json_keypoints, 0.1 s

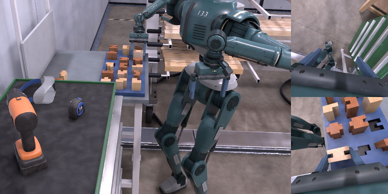R 142 -422 59, 30 48 -82, 85 -53 0, 58. L 300 340 233, 0 0 -100, 94 -34 0, 110. Base. Camera 1047 1070 825, -47 -72 -52, -85 52 4
{"right": {"points": [105.1, -480.2, 157.9, 108.7, -402.0, 59.1, 174.5, -443.0, 59.4]}, "left": {"points": [300.3, 340.1, 353.3, 361.5, 317.5, 233.3, 239.4, 362.3, 233.2]}, "base": [0.0, 0.0, 0.000]}

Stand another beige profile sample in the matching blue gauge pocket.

{"right": {"points": [105.5, -479.6, 155.6, 111.2, -402.9, 56.6, 172.8, -441.4, 56.9]}, "left": {"points": [300.5, 339.9, 353.3, 361.6, 317.3, 233.4, 239.6, 362.1, 233.2]}, "base": [0.0, -0.1, 0.000]}
